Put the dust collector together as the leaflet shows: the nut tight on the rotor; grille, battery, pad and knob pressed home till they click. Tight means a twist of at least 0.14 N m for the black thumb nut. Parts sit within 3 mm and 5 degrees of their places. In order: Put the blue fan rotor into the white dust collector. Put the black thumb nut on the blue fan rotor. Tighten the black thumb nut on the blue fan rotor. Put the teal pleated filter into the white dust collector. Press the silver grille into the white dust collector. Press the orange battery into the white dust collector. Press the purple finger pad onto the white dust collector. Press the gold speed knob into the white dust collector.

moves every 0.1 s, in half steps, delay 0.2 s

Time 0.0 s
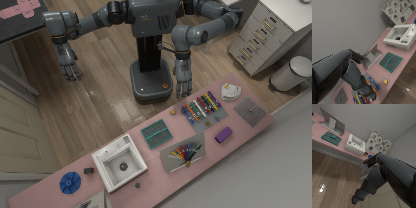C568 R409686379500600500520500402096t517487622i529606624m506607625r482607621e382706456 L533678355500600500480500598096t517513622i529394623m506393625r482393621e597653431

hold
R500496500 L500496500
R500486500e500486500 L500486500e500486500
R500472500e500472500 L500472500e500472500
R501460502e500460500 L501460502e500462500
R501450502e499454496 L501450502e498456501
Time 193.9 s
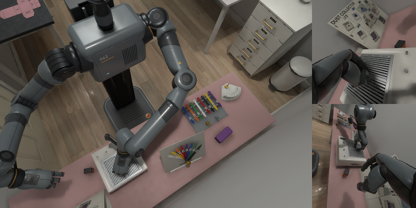C568 R401703255500600500599500487023t517519624i526573625m506544575r487540567e358690334 L467732267498600500520500598015t516472623i525439625m506441624r486457556e537663349

Lt500509500i501486499m500484499r500501505
Lt500503500i501494500m500493500r500501506
Lm500500501
Lr500501504
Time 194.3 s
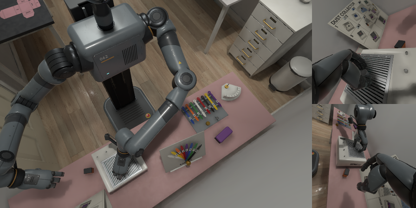C568 R401703255500600500599500487023t517519624i526573625m506544575r487540567e358690334 L467732267498600500520500598042t516482623i526424624m506424624r487459562e537663349

hold
Lr500500502
Lr500500501
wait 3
Rt500499500i500501500m500500501
Rt500493501i501509501m500501511
Rt500481501i502521501m500515534
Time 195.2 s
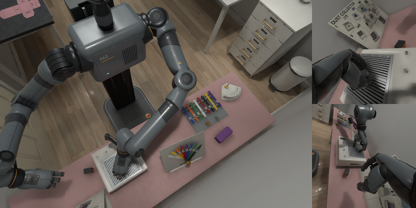C568 R401703255500600500599500487023t516519624i526573625m506544575r487540567e358690334 L467732268498600500520500598040t517481623i526425624m506425625r487459567e537663349

Rt500473499i502525499m500538545
Rt501475497i502523497m500558536
Rm500544516
Rm500526502
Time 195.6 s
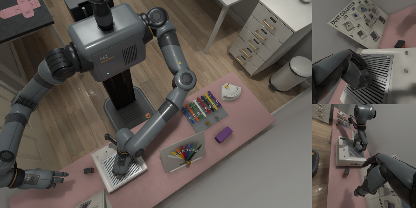C568 R401703255500600500599500487078t517494624i528600625m506578622r487540567e358690334 L467732268498600500520500598040t517481623i526425624m506425625r487459567e537663349

Rm500512499
Rm500507500
hold
hold
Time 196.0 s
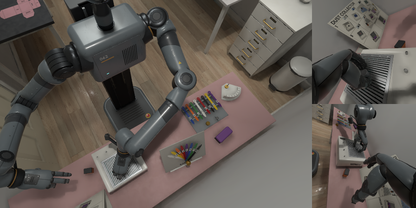C568 R401703255500600500599500487096t517488622i529606623m506606624r487540567e358690334 L467732268498600500520500598040t517481623i526425624m506425625r487459567e537663349

hold
R502502501500498500500t500511502i500496501m500496500 L500482500t500505500i500495500m500495500
R507506504t500517502i499491501m500490500 L502460499t500511500i501490500m500489500
R512508505500496500500t499517501i499489501m500488500 L507442504t500513500i501487500m500487500
R514510504500494500500t499512500i499488500m500488500 L514432511
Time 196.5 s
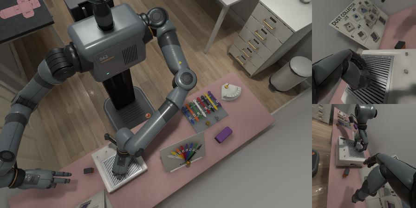C568 R402704256500600500599500488089t517496623i529601625m506603625r487540567e358690334 L467728267498600500520500598048t517485623i527420624m506420625r487459567e538661349

R516510504500494500500t500505500i499489500m500488500 L525430520502494499500
R516510504500494500500t500506500i500497500m500497500 L535432527501488498500
R514508506500494500500t500501500i500495500m500494500 L544440537501484498500
R514508506500494500500 L550446544501484498500e551474531
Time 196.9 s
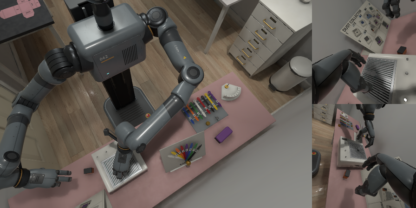C568 R405706256500600500600500492064t517508624i527588625m506589625r487540567e359691334 L472713271498600500515500599067t516495623i527411624m506411625r487459567e545653351

R514510506500494500500 L553452547501484498500
R516510506500494500500i500499500 L557456546501484498500
R514510506500494500500 L562466542502484499500
R514510504500494500500 L568474539502484499500
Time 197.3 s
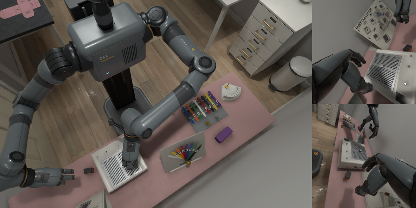C568 R408708258500600500600500497061t517508624i527585625m506585625r487540567e359691334 L483702281500600500503500600067t516495623i527411624m506411625r487459567e556647358

R514510506500494500500 L575484534502482499500
R514508506500492500500 L580492533502482499500
R514510506500492500500 L586498531502484499500
R514512506500494500500 L588498530500484500500
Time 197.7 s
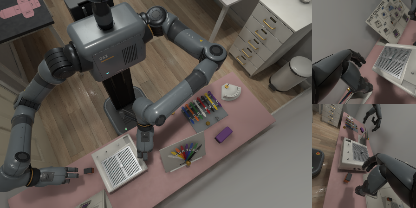C568 R411710259500600500600500502061t517508624i527585625m506585625r487540567e360692333 L499698289500600500491500600067t516495623i527411624m506411625r487459567e566643369

R514512506500494500500 L588496530500484500500
R514512504500494500500 L586496531502482499500
R514512504500494500500 L586494529502482499500
R511512503500494500500 L585496527502484499500
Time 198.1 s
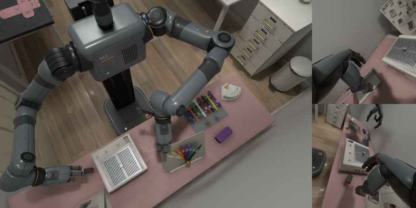C568 R414713260500600500600500507061t517508624i527585625m506585625r487540567e361692333 L518697295499600500478500598067t516495623i527411624m506411625r487459567e575641383

R511510501500494500500 L585496527500484500500
R511512501500494500500 L584498530500484500500
R509512504498494499500 L584498530502484499500
R510512505498494499500 L584498530502484499500
